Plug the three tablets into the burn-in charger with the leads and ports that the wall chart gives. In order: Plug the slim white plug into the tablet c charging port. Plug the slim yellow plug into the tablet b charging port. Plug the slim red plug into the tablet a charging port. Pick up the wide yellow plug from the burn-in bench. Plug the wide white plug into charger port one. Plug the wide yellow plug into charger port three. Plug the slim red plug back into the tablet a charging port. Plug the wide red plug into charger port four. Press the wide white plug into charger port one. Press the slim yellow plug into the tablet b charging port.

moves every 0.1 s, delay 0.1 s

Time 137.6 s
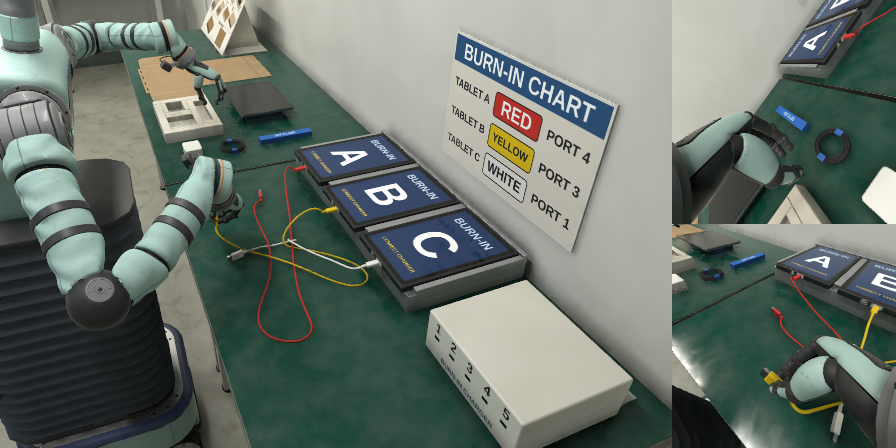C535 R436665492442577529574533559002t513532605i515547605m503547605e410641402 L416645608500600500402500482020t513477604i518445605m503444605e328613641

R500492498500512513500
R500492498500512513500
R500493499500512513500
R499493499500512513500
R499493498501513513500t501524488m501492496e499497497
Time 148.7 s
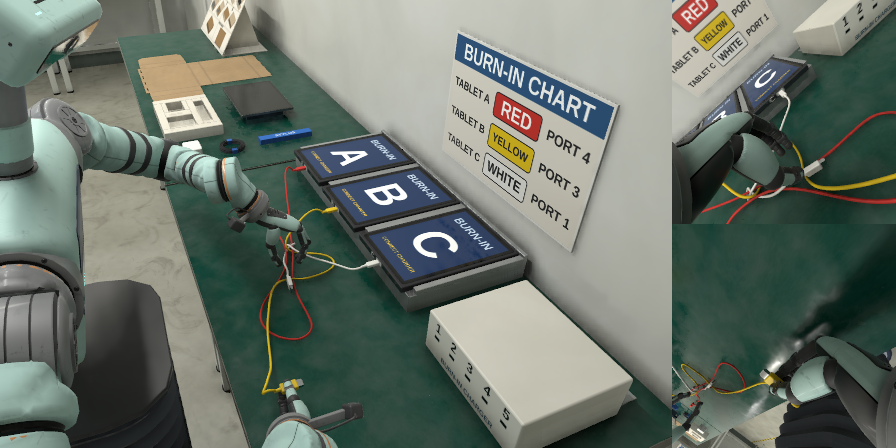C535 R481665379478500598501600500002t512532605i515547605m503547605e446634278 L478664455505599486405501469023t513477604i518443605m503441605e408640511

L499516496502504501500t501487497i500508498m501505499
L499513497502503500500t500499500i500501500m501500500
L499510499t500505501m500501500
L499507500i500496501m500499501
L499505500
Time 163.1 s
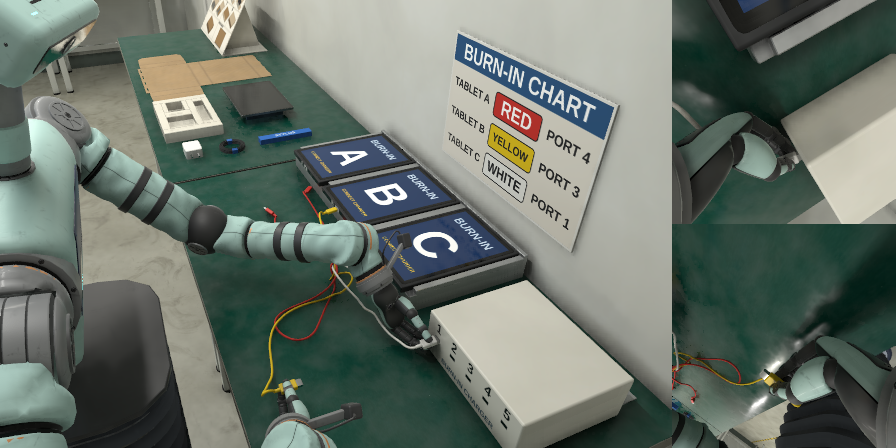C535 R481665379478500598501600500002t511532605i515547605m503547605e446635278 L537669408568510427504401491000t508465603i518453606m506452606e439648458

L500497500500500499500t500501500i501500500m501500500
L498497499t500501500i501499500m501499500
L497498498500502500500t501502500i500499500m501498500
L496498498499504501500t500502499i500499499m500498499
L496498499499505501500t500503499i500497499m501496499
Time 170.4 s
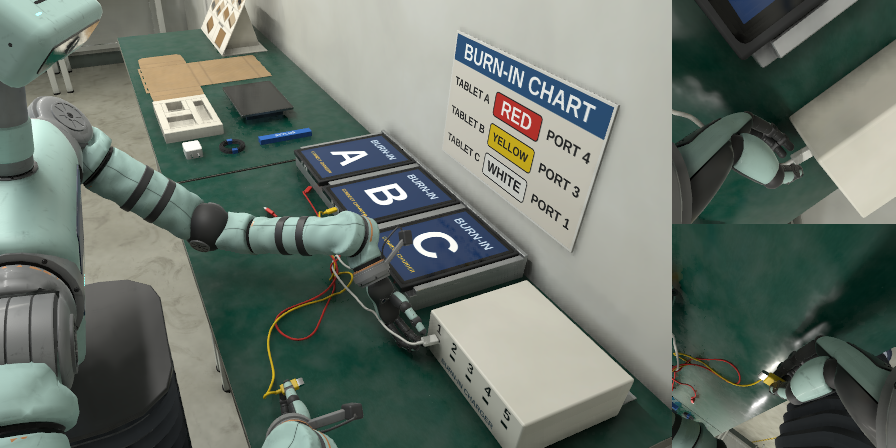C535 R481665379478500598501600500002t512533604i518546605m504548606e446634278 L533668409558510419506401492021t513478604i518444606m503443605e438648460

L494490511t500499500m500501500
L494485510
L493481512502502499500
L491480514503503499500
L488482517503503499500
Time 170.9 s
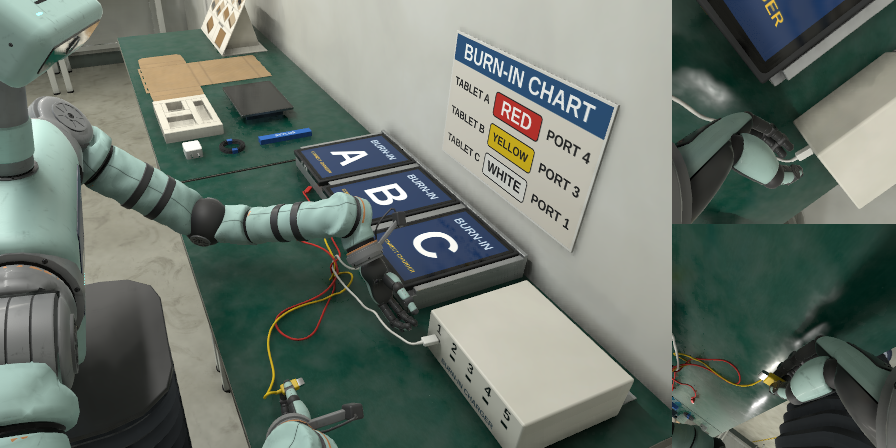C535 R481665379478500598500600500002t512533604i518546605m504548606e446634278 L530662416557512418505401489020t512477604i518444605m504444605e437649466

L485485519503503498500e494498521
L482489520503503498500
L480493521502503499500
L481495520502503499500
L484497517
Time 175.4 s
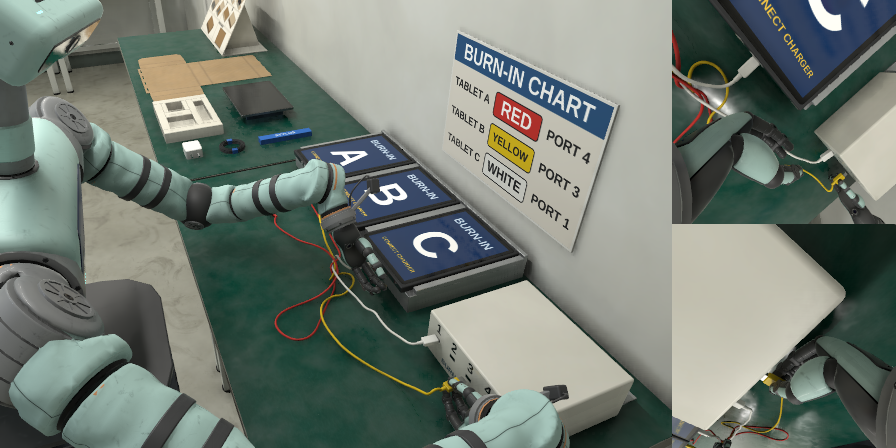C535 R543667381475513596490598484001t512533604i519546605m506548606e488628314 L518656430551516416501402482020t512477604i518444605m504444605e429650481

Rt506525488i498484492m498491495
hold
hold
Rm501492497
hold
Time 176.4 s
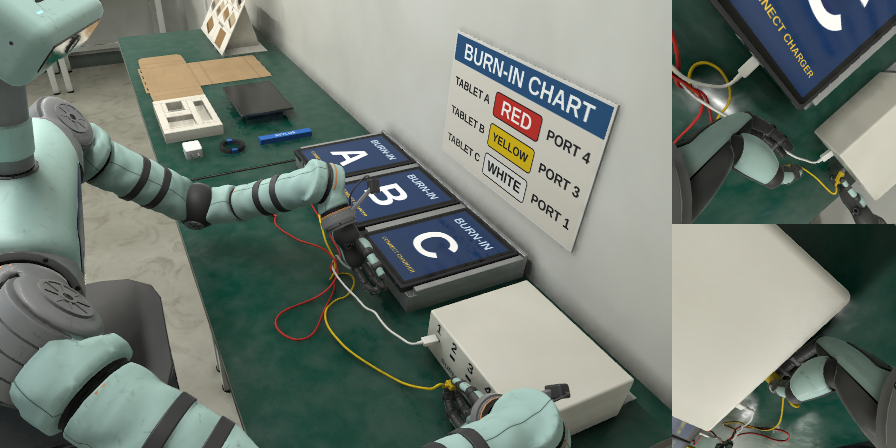C535 R543667381475514596490598483001t514533604i518548606m504547605e488628314 L518656430551516416501402482020t512477604i518444605m504444605e429650481

Rt499512496i499489496
Rt500511496i498491496
Rt501511496i499492497m500496498
Rt501510496i499493497
Rt501510497m500497499
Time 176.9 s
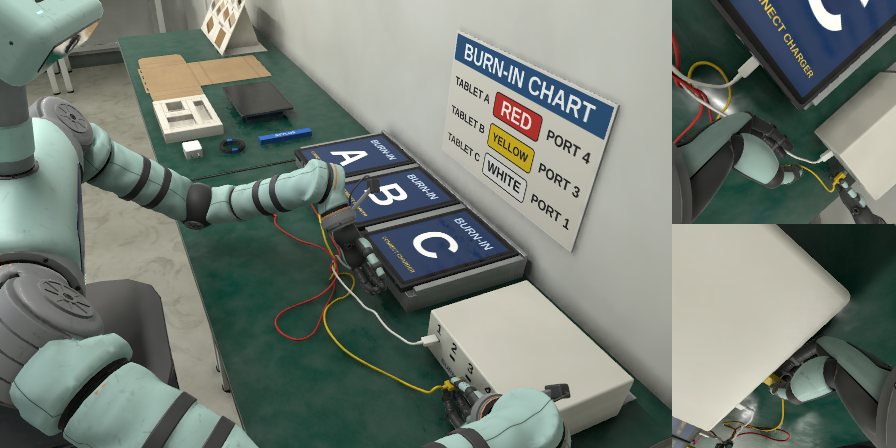C535 R543667381475514596490598483003t512532605i518547606m504548606e488628314 L518656430551516416501402482020t512477604i518444605m504444605e429650481

Rt501509497
Ri499494498
hold
Rt501511497i499493498
R499499500502500500500t502515495i499490496m500495498
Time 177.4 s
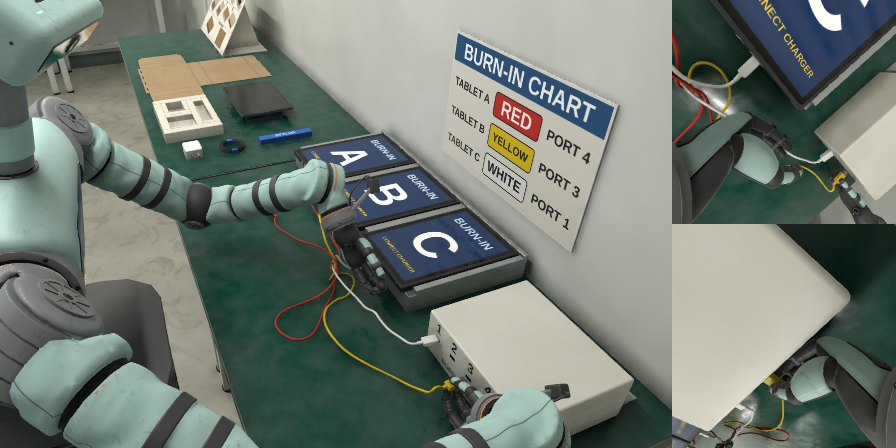C535 R543667381475514596490598483003t512532605i518547606m504548606e488628314 L518656430551516416501402482020t512477604i518444605m504444605e429650481

R500499500504500500500t502516494i499489495
R500499500504500499500m500494497
R500499501503500499500i499489496
R501498502
R501498502
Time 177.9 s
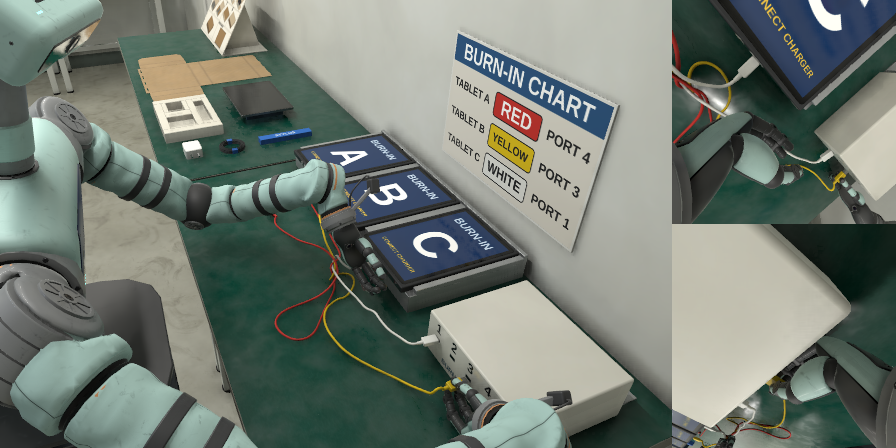C535 R544667381475508597490599489002t512532605i518547606m503548606e488630315 L518656430551516416501402482020t512477604i518444605m504444605e429650481

R501498502
R502498502
R502498502
R502498502t503517493i499489495
R503498503t504519492i499488494m501493497
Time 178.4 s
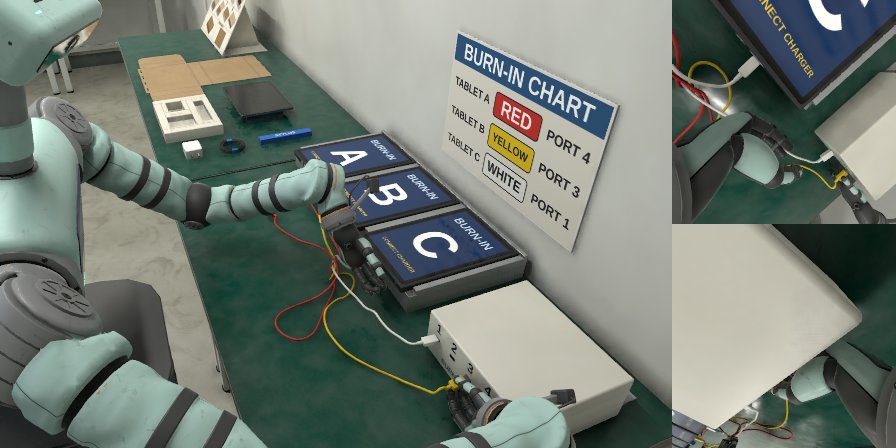C535 R545668382475508597490599489002t510532604i518546606m503548606e489629317 L518656430551516416501402482020t512477604i518444605m504444605e429650481

R503497503t505520492i499486494
R502497502t506521491m501491496 L499499501
hold
Ri500485493
hold
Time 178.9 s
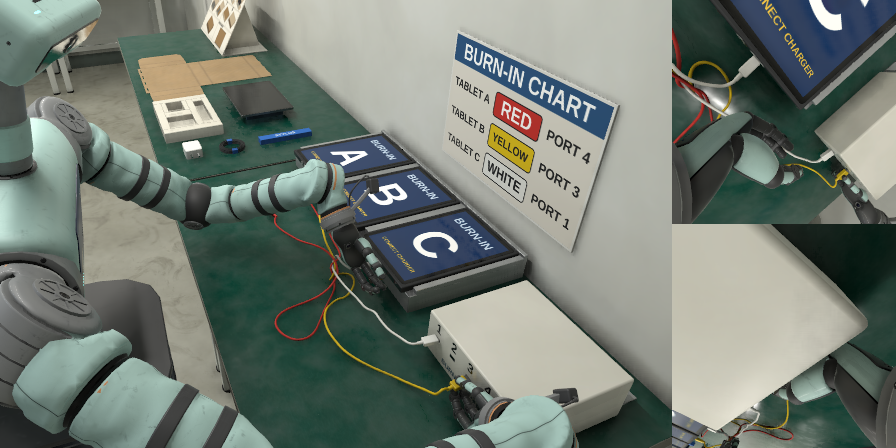C535 R546668382475508596490599489002t509533604i517547606m504549606e490629319 L518656430551516416501402482020t512477604i518444605m504444605e429650481

Rt507524489i499483492m500490495
R502497503t509531482i498478488m500487493
R502496503t509532482i497478488
R502495504t510532482i496478488m500486493
R502496504
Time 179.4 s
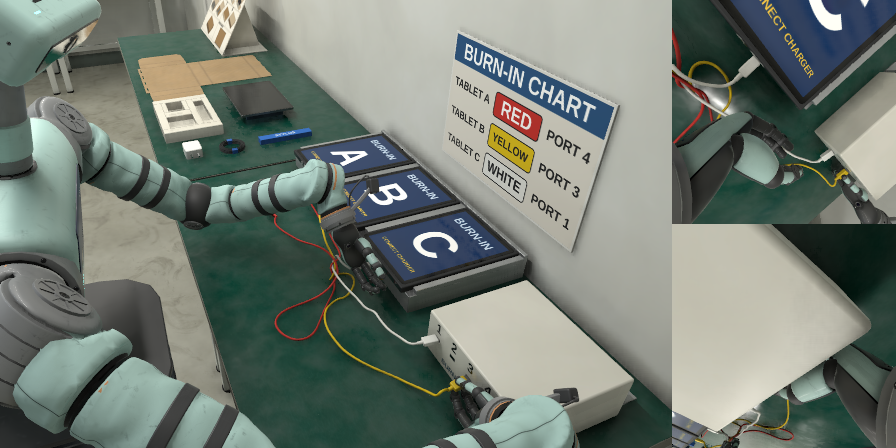C535 R547668383475509596490599489001t508534604i518546605m505549606e490629320 L518656430551516416501402482020t512477604i518444605m504444605e429650481

R502496503
Rt512531482i498477487
hold
Rt513531482
Rt511524488i498482491m498488494
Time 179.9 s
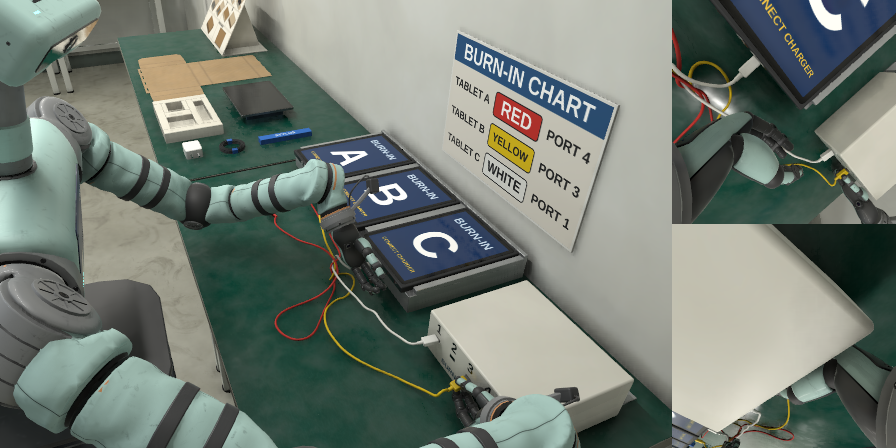C535 R547668383475509596490599488000t508535603i518546605m506549606e490629320 L518656430551516416501402482020t512477604i518444605m504444605e429650481

R500496502t504509497i499494497m499496498
R498497501t500499500i500501500m501500500
R497498500m501501500
R496499499501500499500t500499500i500501500m501502500
R495499499501501497500t500499500i500502500m500502500
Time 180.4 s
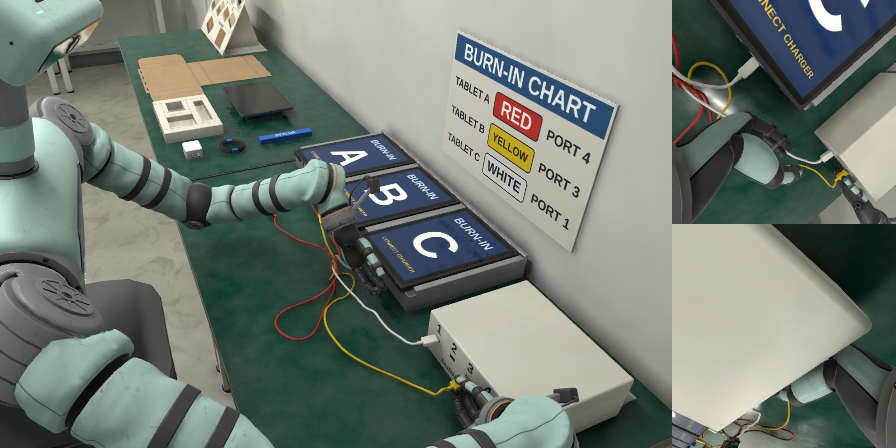C535 R546668382475508597490599489005t508532604i518548606m506551606e490629319 L518656430551516416501402482020t512477604i518444605m504444605e429650481

R495498499501502495500t501496500i500504500m500504500
R495498499501503494500t503495500m499502499
R494498500501504493500t504496500m498500499
R494498500501504494500
R495498499501503495500m498499500
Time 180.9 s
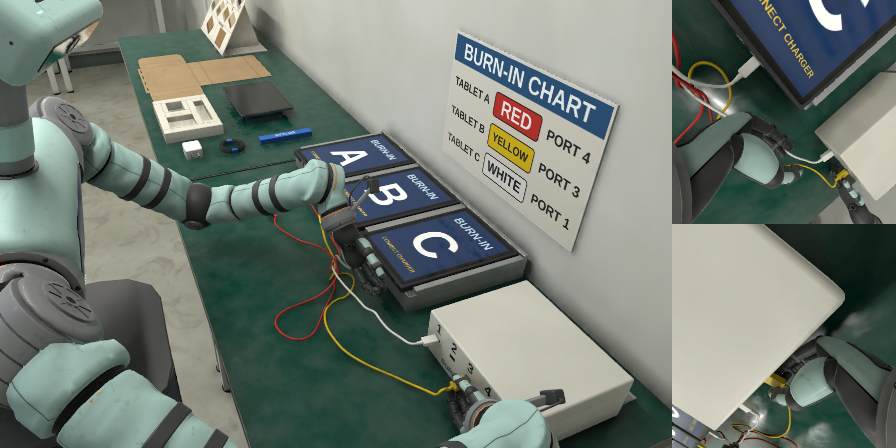C535 R544668382481509598500600491013t511527604i518552606m505553605e485632312 L518656430551516416501402482020t512477604i518444605m504444605e429650481

R497498499501501497500i499500500
hold
Rt501500501
hold
Rt501500500
hold
R498498501
hold
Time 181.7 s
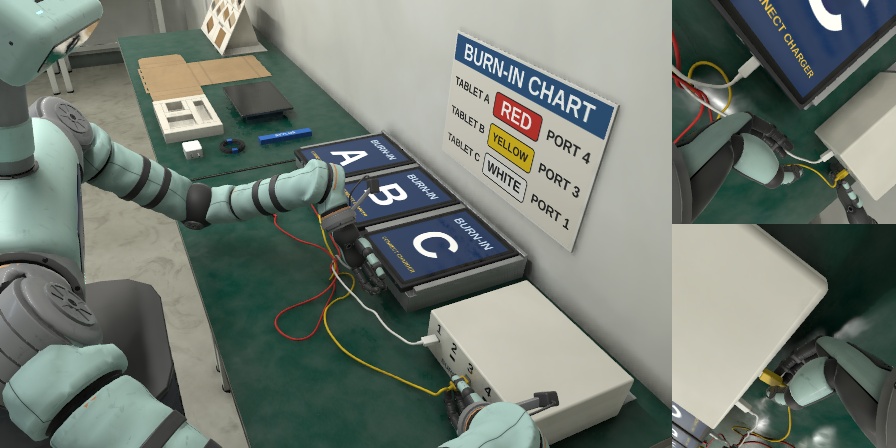C535 R544668382483509598503600492013t513527604i517552606m503552605e483633309 L518656430551516416501402482020t512477604i518444605m504444605e429650481

R498498501
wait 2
Rt500502500i500496500m500497500
R499498499t500504500i500494500m500494500
Ri500494500
Rt500504500i500493499m500494499
Rt500504500i500499499m500494499
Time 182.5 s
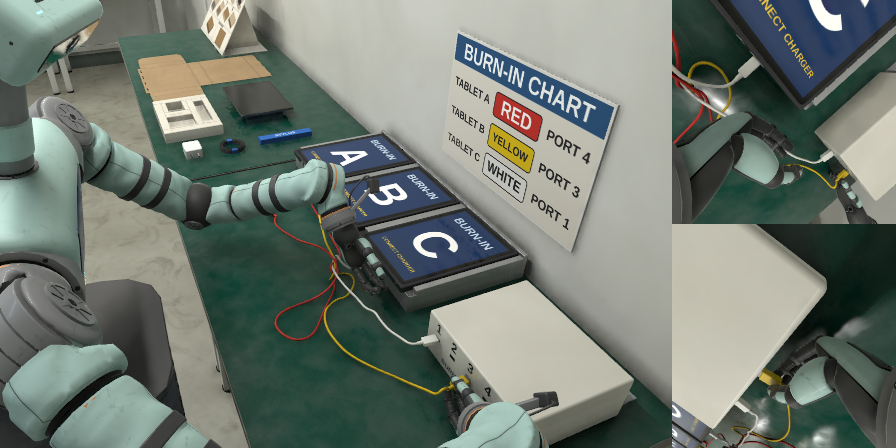C535 R544668382483509598503600492005t513529604i517548606m503547606e483633309 L518656430551516416501402482020t512477604i518444605m504444605e429650481

Rt501506498i500494498m500498499
Rt502519492i499486494m501495497
Rt504531484i498476489m501490494
Rt504532482i498475487m501489494
hold
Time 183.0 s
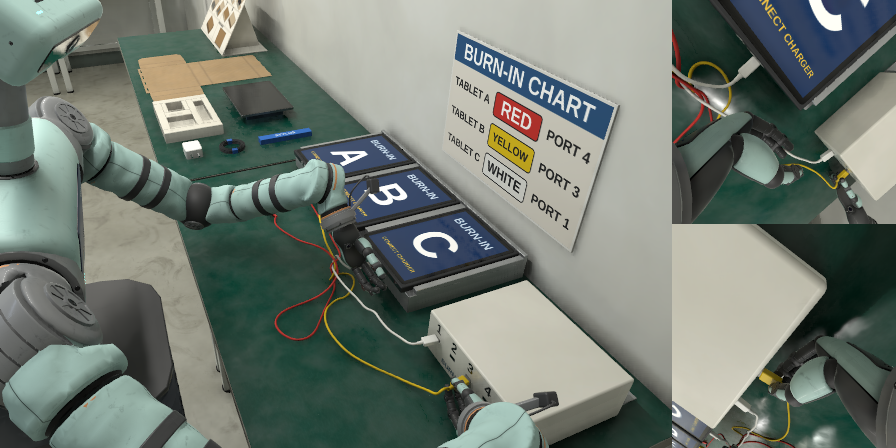C535 R544668382483509598503600492001t513532604i518546606m504545605e483633309 L518656430551516416501402482020t512477604i518444605m504444605e429650481

hold
hold
R501497502
R502497503
R503496504
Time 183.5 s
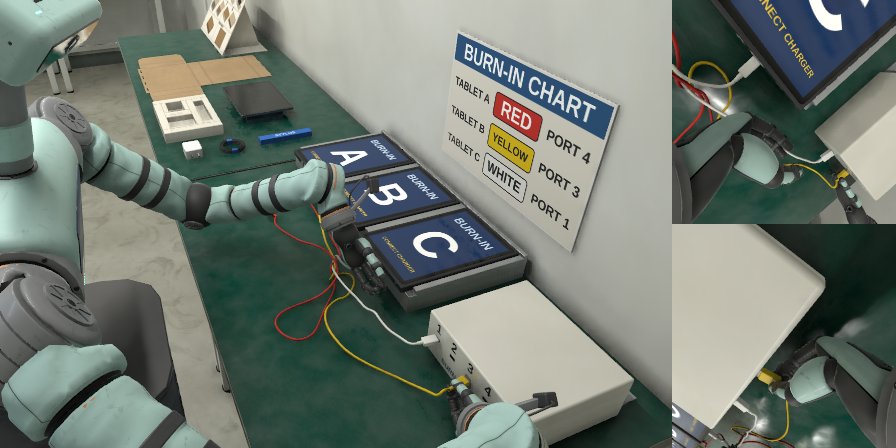C535 R543668382483509598503600492000t514532604i518546606m507544605e483633309 L518656430551516416501402482020t512477604i518444605m504444605e429650481

R504496505
R506496505
R506495505
R506495504
R506496503
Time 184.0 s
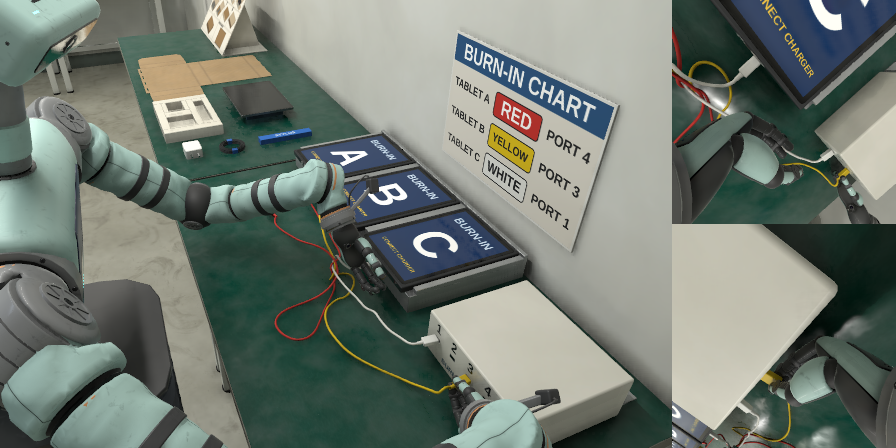C535 R544668382483509598503600491000t513532604i518546606m507545605e484632311 L518656430551516416501402482020t512477604i518444605m504444605e429650481

R506496503
R506496503
hold
hold
R504496502
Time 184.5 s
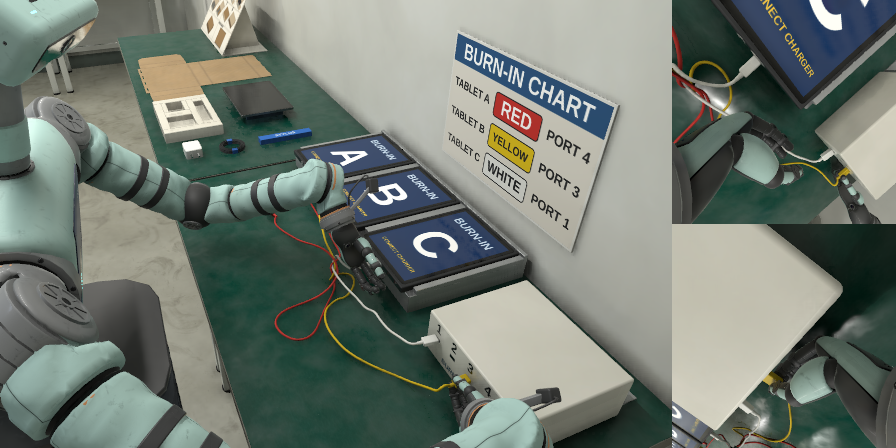C535 R545668383483509598503600491001t512532604i518546606m507546605e485632311 L518656430551516416501402482020t512477604i518444605m504444605e429650481

R501496501
R500496500
R499496500
R498496500
R498496500
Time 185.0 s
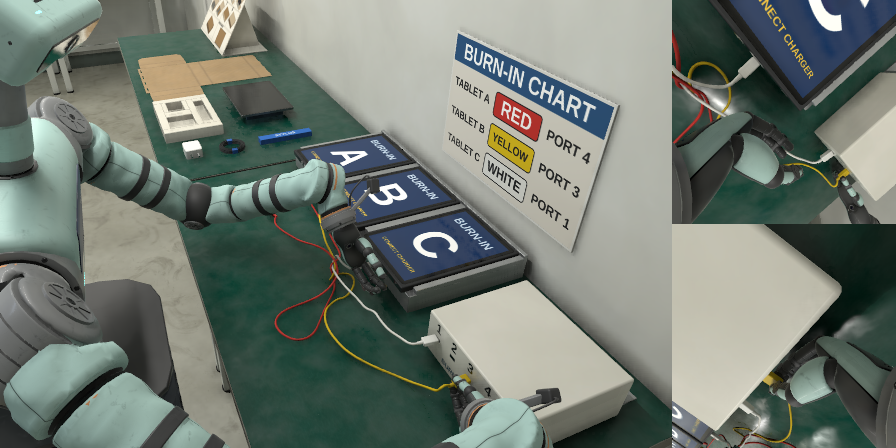C535 R545668383483509598503600491001t513532604i518546606m508546606e484632310 L518656430551516416501402482020t512477604i518444605m504444605e429650481

R498496499
R497497499
hold
R498497500
hold
hold
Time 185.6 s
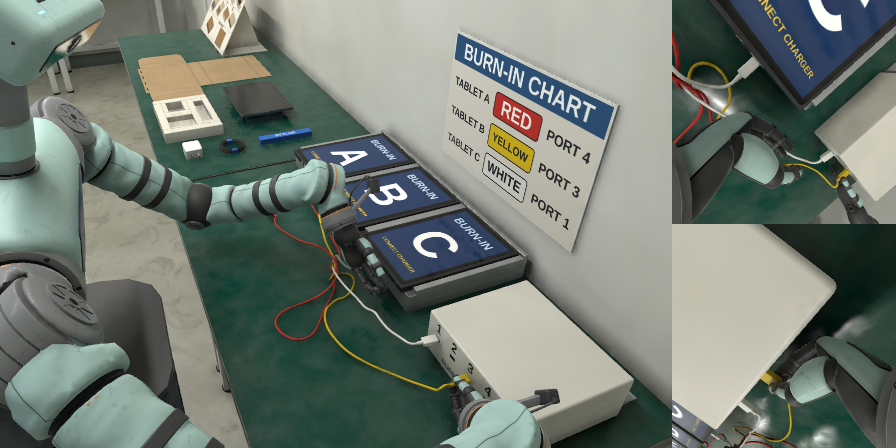C535 R544668382483509598503600492001t514532604i518546606m508546605e483632309 L518656430551516416501402482020t512477604i518444605m504444605e429650481

R497497499t502532483
R496497499
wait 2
R497497500t500517493i499487495m498493497 Lt500498500i500501500m500501500
R498497500t500500499i500499500m500499500 Lt501492498i500505499m500503499
Rt500499500i500501500m500501500 Lt500497500i500502500m500501500
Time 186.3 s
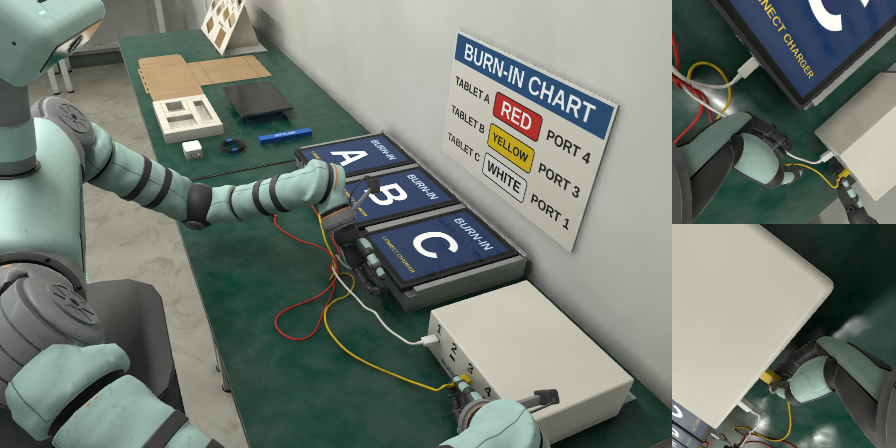C535 R544668382483509598503600492001t514532604i519546606m507545605e483632309 L518656430551516416501402482019t512477604i518444605m504444605e429650481

R499498498t500498500i499501500m501502500 Lt501492498i500506499m500503499
R501498494t499499500i499501499m501502499 Lt500501500i499500500m500501500
R502498490t499498499i499502499m501503499 Lt500503500i500499500m500500501
R502497488t499493500i500509499m500507500 L499496501504502498500t499505502m500499501
R501495487t499494500i499509499m498507500 L499494501509504497500t500503501
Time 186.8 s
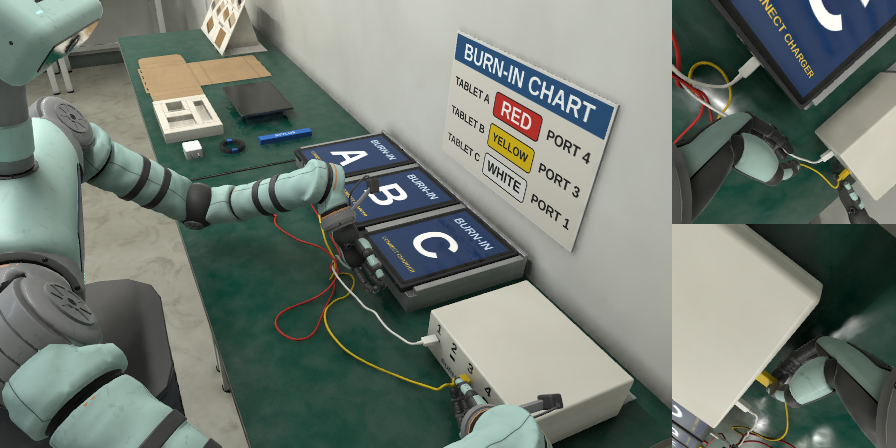C535 R545667380483509598503600492007t514529604i518549606m508549605e483632308 L518656430551516416501402482011t513472603i517448605m504447605e429650481

R498490487i499506499m497505500 L498494500511505497500
R496485489500500499500i499502500e497497492 L497493499511506497500
R496487493499498497500m497500500 L497493500511506497500
R496492496498496496500i500499500m498500500 L498493500512506496500
R496492498497494493500 L499494500512506496500
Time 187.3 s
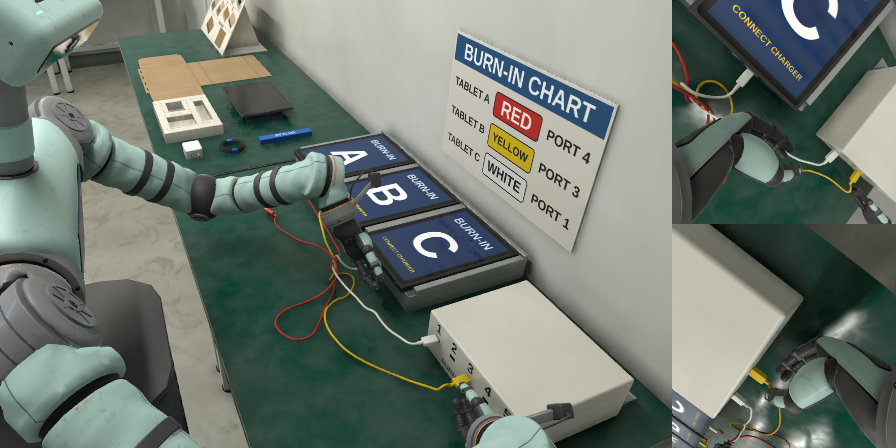C535 R544663373482510598506599491020t513523604i517556605m504555605e482629304 L518653430544531416492408462015t513475604i518447605m504446606e433645483

R496492498496492491500 L498494499513507496500
R496492498495491490500 L497494499513507496500
R496492499495491489500 L497494498514507496500
R495492499495491489500 L497495498514507496500
R494491498495490489500 L497495498514507496500
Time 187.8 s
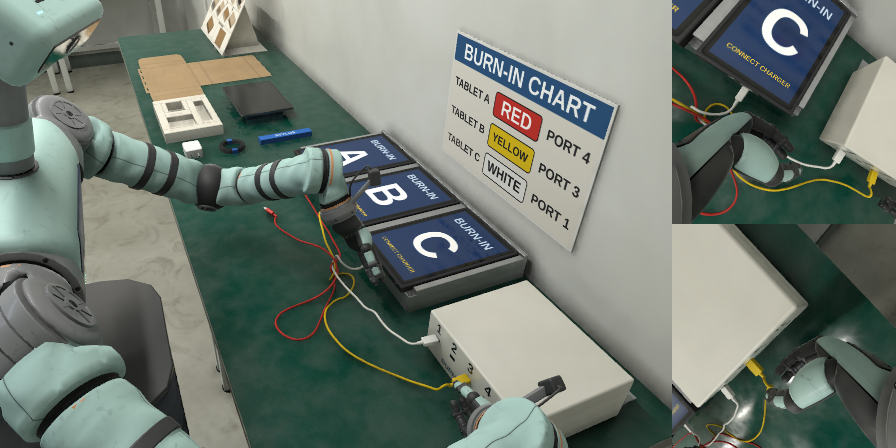C535 R543660372471521593524596485020t513523604i517556605m504555605e482627302 L517652429537547420480420443015t513475604i518447605m504446606e437640484

R494491498495490488500 L497495498515507496500
R494492498495490488500 L497495498515508495500
R494492499495490488500 L497495497515508495500
R494491499494490488500 L496496497515508496500
R494491498494489488500 L496497496516508496500
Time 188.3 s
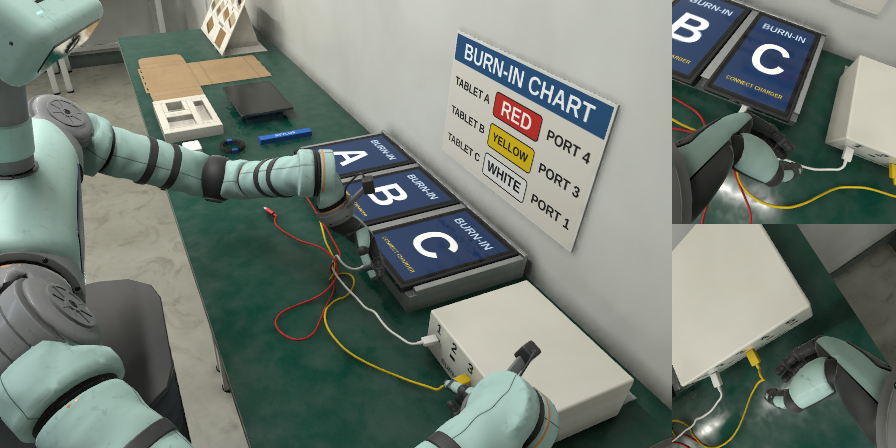C535 R540657370461538584547586483020t513523604i517556605m504555605e481624299 L516650429531566431464441427015t513475604i518447605m504446606e440635484

R493491498495489487500 L496498497516508495500
R493491498495489487500 L496498497516508495500
R493491497494489487500 L496498497516508495500
R492492498494489487500 L496498497515508495500
R491493498494489487500 L496498497515508496500
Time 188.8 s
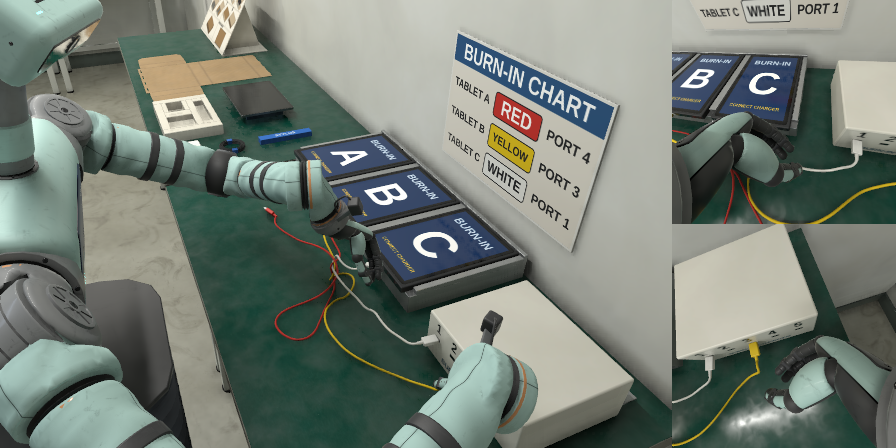C535 R537654368457559568572568487020t513523604i517556605m504555605e480621295 L515650427529583452446472420015t513475604i518447605m504446606e444631482

R491493498494489487500e496502496 L496499497516508496500
R490494498494489488500 L496499496516508495500
R490494498494489488500 L496500496515508495500
R490494498494489487500 L496500497515508496500
R489494498494489487500 L496500497515507496500
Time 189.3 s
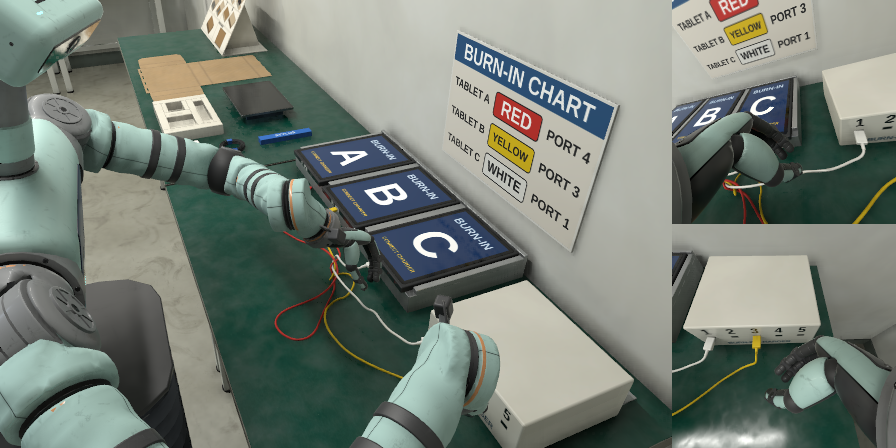C535 R533652366460575552587549496020t513523604i517556605m504555605e477621292 L514650425530591471434498425015t513475604i518447605m504446606e446629481

R489494498495489488500 L496501497514507496500
R490494498495489489500 L497501497514507496500
R490495498494490489500 L497501498514507496500
R489496498495490488500 L497501499513507496500
R489497498495490489500 L497501499513507496500
